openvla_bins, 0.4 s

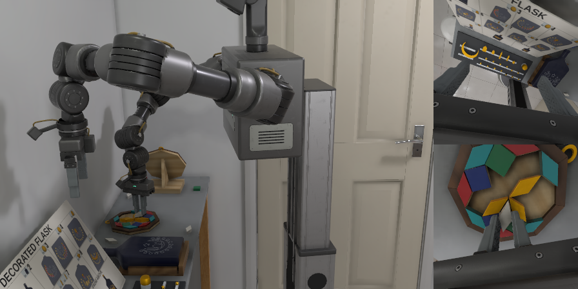R -287 247 1848, 3 96 29, -91 -10 41, 20. L -326 91 1165, 3 96 29, -10 -29 95, 110. Base. Camera 814, -3 -96 -29

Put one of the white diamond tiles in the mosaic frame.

128 131 129 128 128 128 34 128 128 128 128 128 128 255 128 128 128
